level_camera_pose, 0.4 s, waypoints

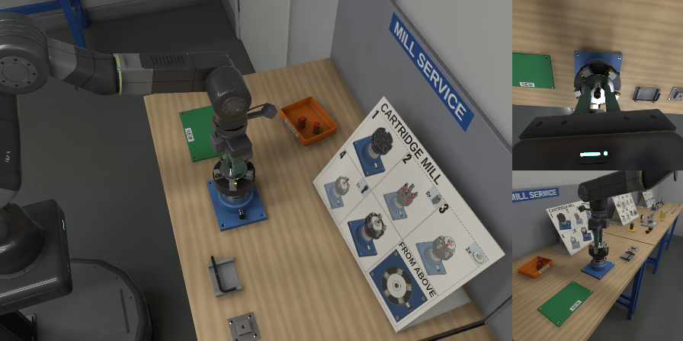R -55 868 658, 0 100 0, 44 0 -90, 24. Camera 1025, 0 80 59, 100 0 0
R486717414500600500544500410024

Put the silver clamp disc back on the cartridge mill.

R486719415500600500545500411039
